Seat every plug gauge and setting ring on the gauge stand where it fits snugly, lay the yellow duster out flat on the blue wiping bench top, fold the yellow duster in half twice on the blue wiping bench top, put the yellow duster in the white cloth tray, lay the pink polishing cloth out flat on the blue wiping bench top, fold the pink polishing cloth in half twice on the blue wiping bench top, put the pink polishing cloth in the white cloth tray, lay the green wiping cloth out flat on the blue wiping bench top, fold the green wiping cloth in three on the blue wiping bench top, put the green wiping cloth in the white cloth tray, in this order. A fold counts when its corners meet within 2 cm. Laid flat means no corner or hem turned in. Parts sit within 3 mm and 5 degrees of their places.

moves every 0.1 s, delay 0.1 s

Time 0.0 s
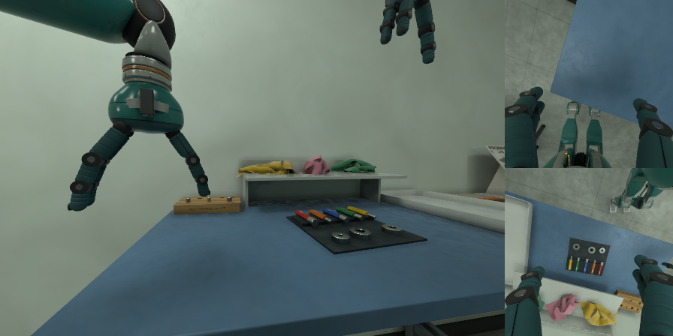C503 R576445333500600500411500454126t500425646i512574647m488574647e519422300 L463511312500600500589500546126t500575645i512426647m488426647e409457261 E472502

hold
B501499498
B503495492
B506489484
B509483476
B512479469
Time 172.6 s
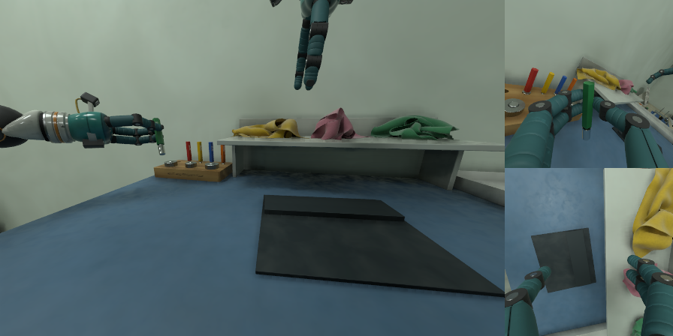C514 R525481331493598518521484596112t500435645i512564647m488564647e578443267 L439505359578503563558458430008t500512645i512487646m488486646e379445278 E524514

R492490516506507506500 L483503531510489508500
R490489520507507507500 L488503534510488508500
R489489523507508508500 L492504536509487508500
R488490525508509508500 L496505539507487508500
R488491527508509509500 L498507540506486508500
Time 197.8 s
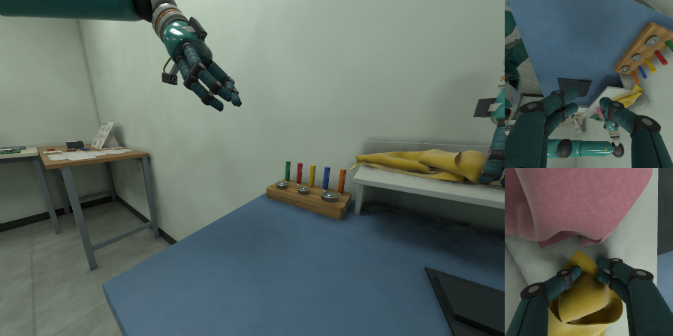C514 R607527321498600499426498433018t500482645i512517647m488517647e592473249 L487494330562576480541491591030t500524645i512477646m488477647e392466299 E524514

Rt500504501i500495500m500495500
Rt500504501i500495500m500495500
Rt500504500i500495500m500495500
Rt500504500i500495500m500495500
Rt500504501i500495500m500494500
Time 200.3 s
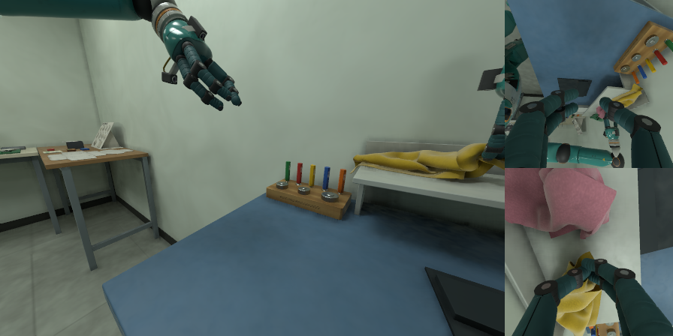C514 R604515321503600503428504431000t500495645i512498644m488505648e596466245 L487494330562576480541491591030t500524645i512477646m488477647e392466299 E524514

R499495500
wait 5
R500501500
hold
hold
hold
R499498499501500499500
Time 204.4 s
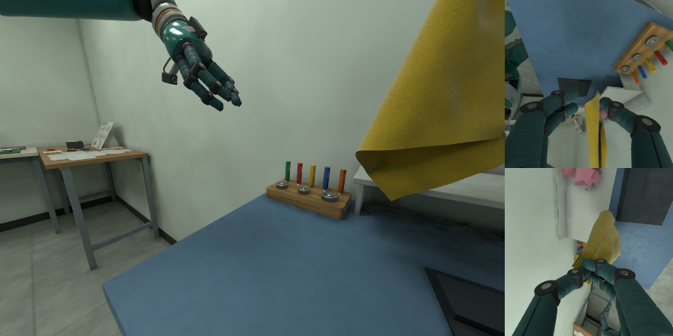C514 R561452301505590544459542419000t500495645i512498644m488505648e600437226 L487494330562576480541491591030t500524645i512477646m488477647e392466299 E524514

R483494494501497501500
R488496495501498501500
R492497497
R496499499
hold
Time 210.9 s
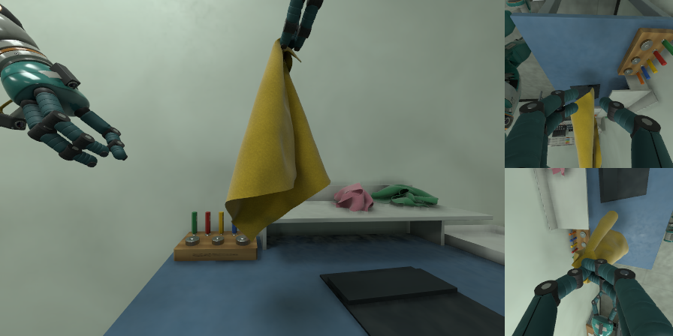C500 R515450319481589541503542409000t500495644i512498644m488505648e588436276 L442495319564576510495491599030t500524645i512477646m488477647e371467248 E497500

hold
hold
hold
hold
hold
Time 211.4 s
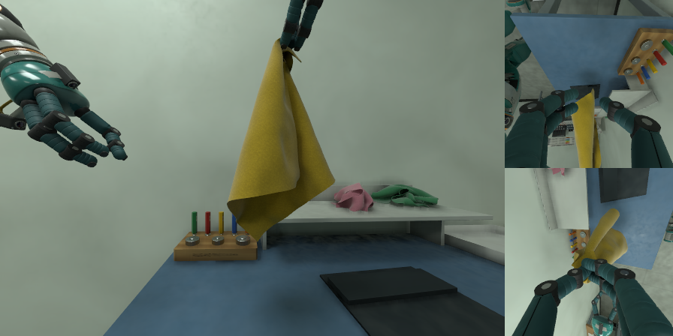C500 R515450319481589541503542409000t500495644i512498644m488505648e588436276 L442495319564576510495491599030t500524645i512477646m488477647e371467248 E497500

hold
hold
hold
hold
hold
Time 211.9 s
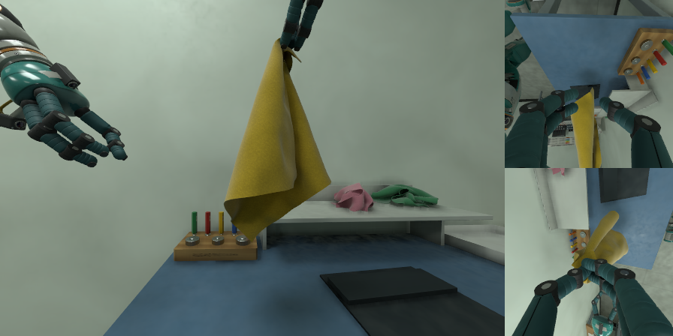C500 R515450319481589541503542409000t500495644i512498644m488505648e588436276 L442495319564576510495491599030t500524645i512477646m488477647e371467248 E497500

hold
hold
hold
hold
hold
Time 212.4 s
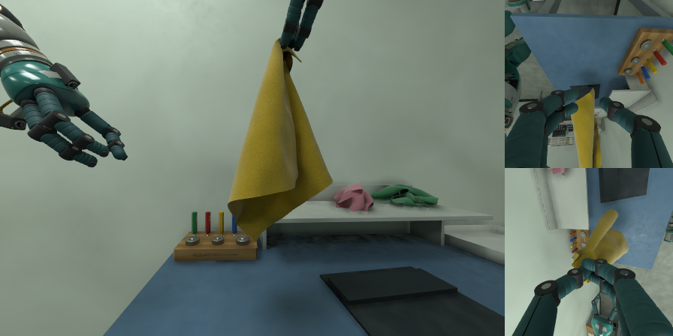C500 R515450319481589541503542409000t500495644i512498644m488505648e588436276 L442495319564576510495491599030t500524645i512477646m488477647e371467248 E497500

hold
hold
hold
hold
hold
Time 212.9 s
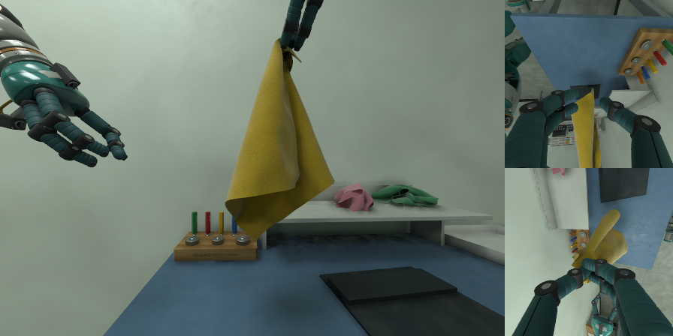C500 R515450319481589541503542409000t500495644i512498644m488505648e588436276 L442495319564576510495491599030t500524645i512477646m488477647e371467248 E497500

hold
hold
hold
hold
hold
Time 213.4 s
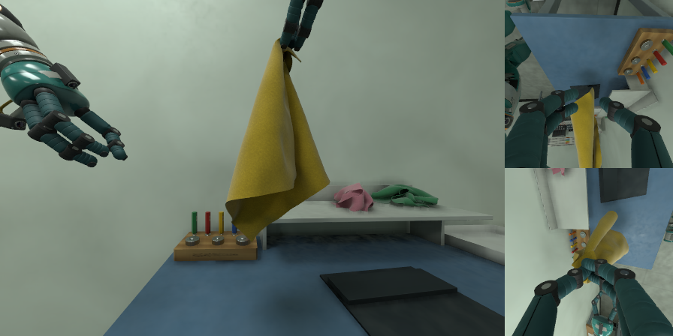C500 R515450319481589541503542409000t500495644i512498644m488505648e588436276 L442495319564576510495491599030t500524645i512477646m488477647e371467248 E497500

hold
hold
hold
hold
hold
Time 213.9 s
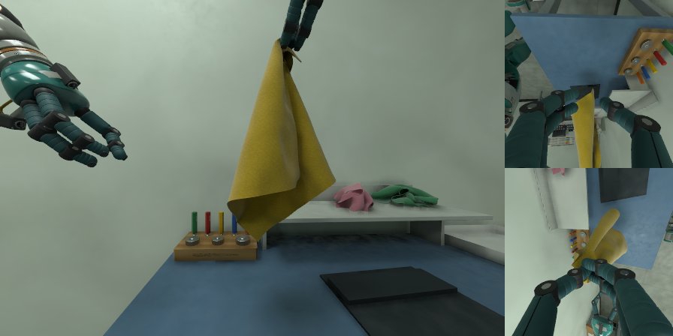C500 R515450319481589541503542409000t500495644i512498644m488505648e588436276 L442495319564576510495491599030t500524645i512477646m488477647e371467248 E497500

hold
hold
hold
hold
hold
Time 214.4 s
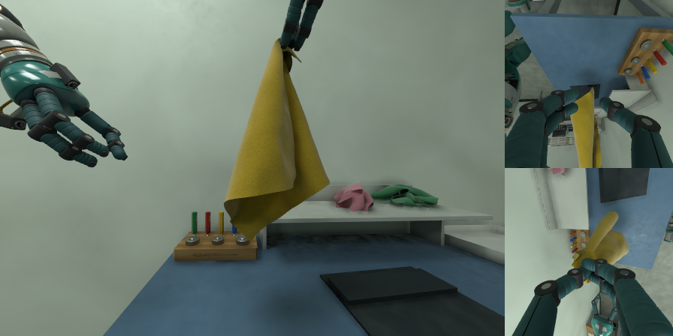C500 R515450319481589541503542409000t500495644i512498644m488505648e588436276 L442495319564576510495491599030t500524645i512477646m488477647e371467248 E497500

hold
hold
hold
hold
hold
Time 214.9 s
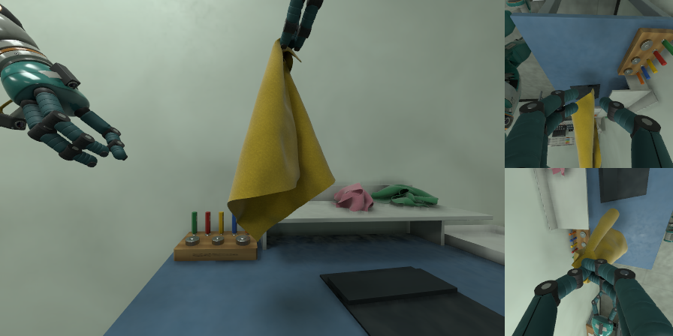C500 R515450319481589541503542409000t500495644i512498644m488505648e588436276 L442495319564576510495491599030t500524645i512477646m488477647e371467248 E497500

hold
hold
hold
hold
hold
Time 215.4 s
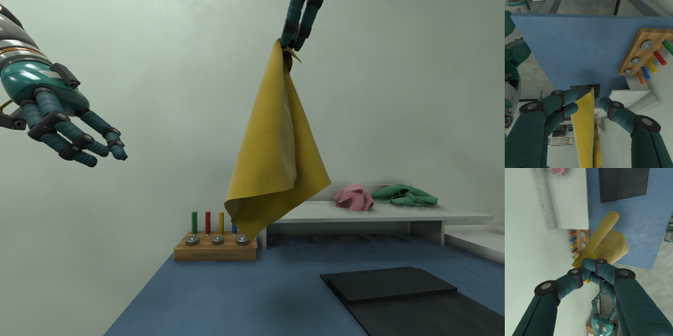C500 R515450319481589541503542409000t500495644i512498644m488505648e588436276 L442495319564576510495491599030t500524645i512477646m488477647e371467248 E497500

hold
hold
hold
hold
hold
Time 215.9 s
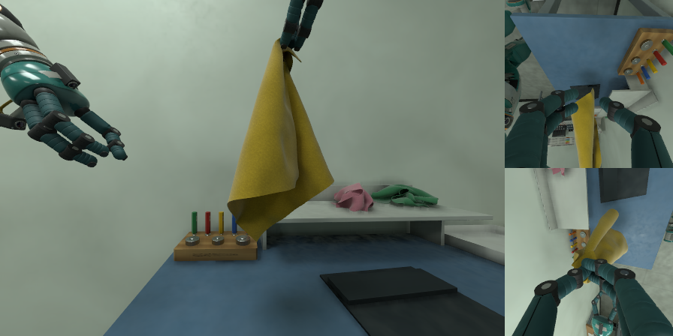C500 R515450319481589541503542409000t500495644i512498644m488505648e588436276 L442495319564576510495491599030t500524645i512477646m488477647e371467248 E497500

hold
hold
hold
hold
hold
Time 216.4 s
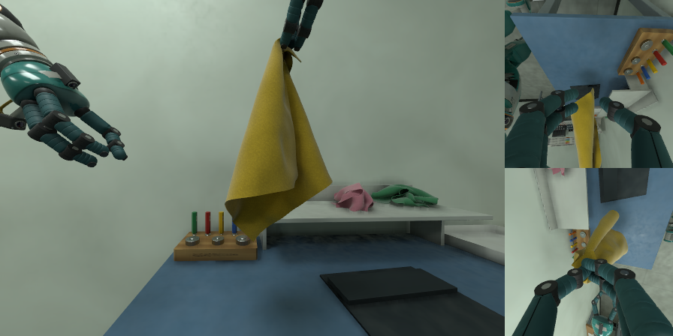C500 R515450319481589541503542409000t500495644i512498644m488505648e588436276 L442495319564576510495491599030t500524645i512477646m488477647e371467248 E497500

hold
hold
hold
hold
hold
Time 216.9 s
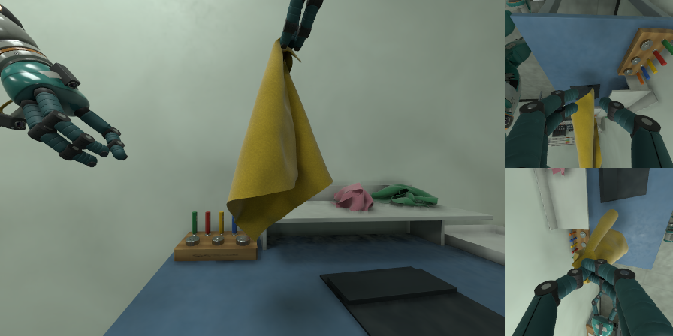C500 R515450319481589541503542409000t500495644i512498644m488505648e588436276 L442495319564576510495491599030t500524645i512477646m488477647e371467248 E497500

hold
hold
hold
hold
hold
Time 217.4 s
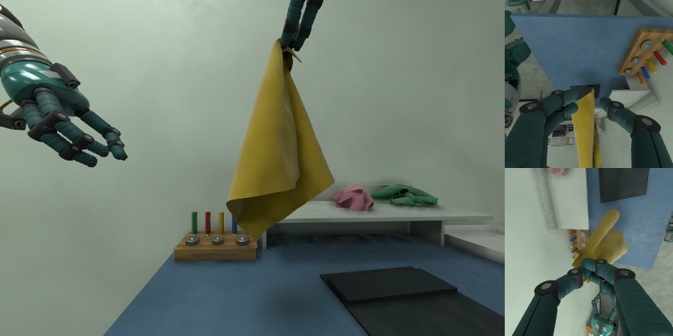C500 R515450319481589541503542409000t500495644i512498644m488505648e588436276 L442495319564576510495491599030t500524645i512477646m488477647e371467248 E497500

hold
hold
hold
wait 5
R500500500500499500500
R500500500500498499500
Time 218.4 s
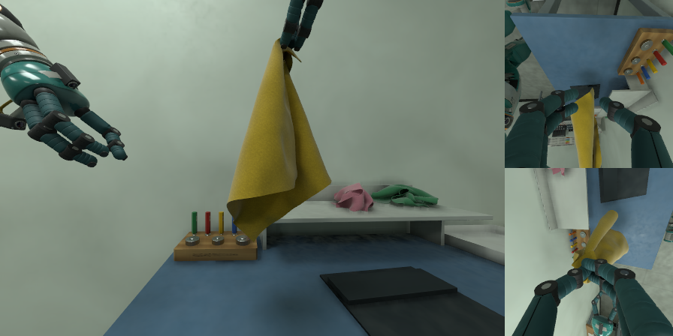C500 R515450319481589541503542409000t500495644i512498644m488505648e588436276 L442495319564576510495491599030t500524645i512477646m488477647e371467248 E497500

R500499501501497499500
R499499501502496498500
R499500501502493497500
R499500501502491496500
R499500501503490496500
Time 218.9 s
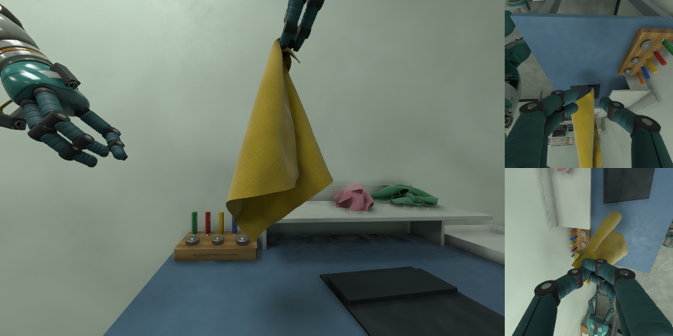C500 R515449319480589541512544411000t500495644i512498644m488505648e588436276 L442494319564576510495491599030t500524645i512477646m488477647e371467248 E497500

R499500501503489496500
R499500502503487495500
R498500502504486494500
R498501502504486494500
R498501501504486494500
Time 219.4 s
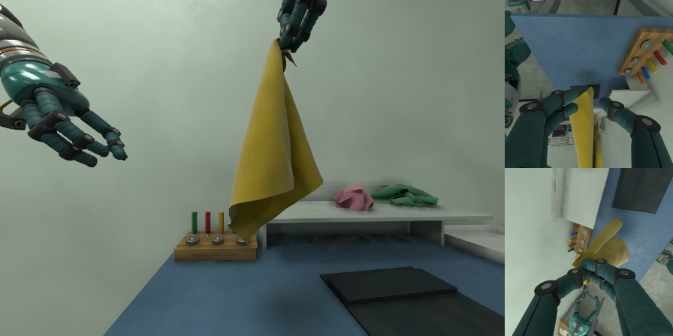C500 R515449320479588542535547419000t500495644i512498644m488505648e588437277 L442495319564576510495491599030t500524645i512477646m488477647e371467248 E497500

R498500501503486494500
R498499501503486494500
R498499502504486495500
R498500502504486495500
R499500501504486494500
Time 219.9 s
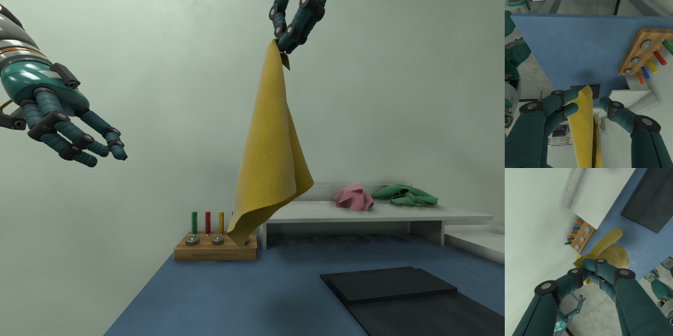C500 R513449321478588542559546434000t500495644i512498644m488505648e587437278 L442495319564576510495491599030t500524645i512477646m488477647e371467248 E497500

R499500501504486494500
R498500502504486494500
R498500502503485494500
R498500502503486494500
R498501502504486494500
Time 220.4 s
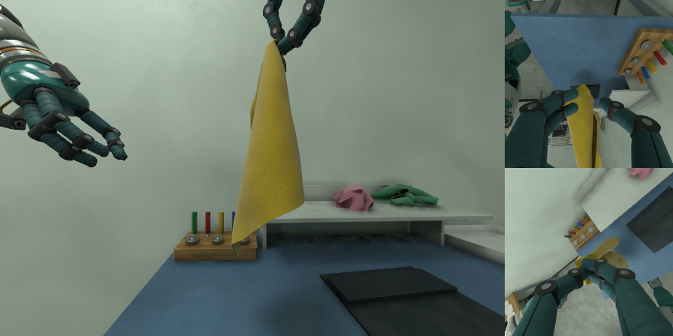C500 R512449322476588542579542457000t500495644i512498644m488505648e587438279 L442495319564576510495491599030t500524645i512477646m488477647e371467248 E497500

R498500501504486495500
R498500501504486495500
R498500502504486494500
R498500502504486494500
R498500502503486494500
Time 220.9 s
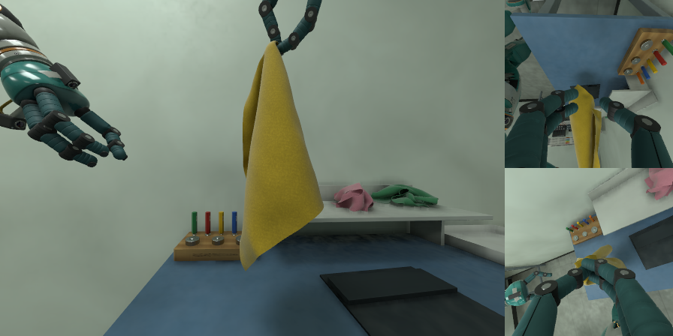C500 R511450323475587542592535482000t500495644i512498644m488505648e586439279 L442494319564576510495491599030t500524645i512477646m488477647e371467248 E497500

R498500502503486494500
R498500502504486495500
R498500502504487495500
R499500502503490495500
R499499501502491496500
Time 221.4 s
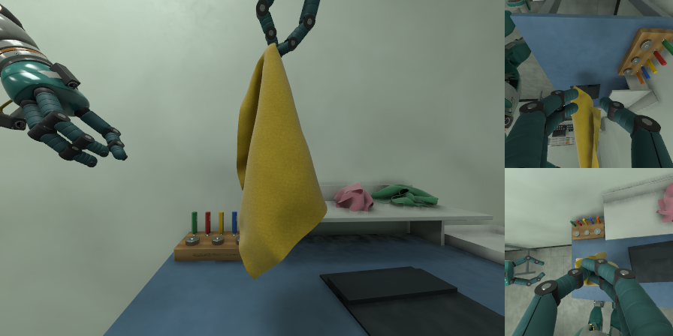C500 R510450324473587541596526509000t500495644i512498644m488505648e585440280 L442495319564576510495491599030t500524645i512477646m488477647e371467248 E497500

R499499500502492497500
R499500500502494498500
R499500501501497499500
R500500500500498499500
R500500500
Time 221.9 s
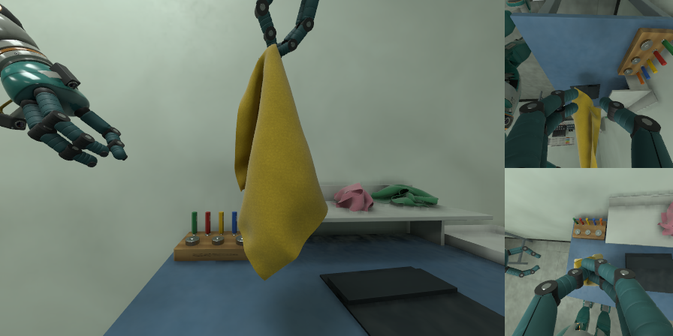C500 R510449324473587540596520522000t500495644i512498644m488505648e584440281 L442494319564576510495491599030t500524645i512477646m488477647e371467248 E497500

hold
hold
hold
hold
hold
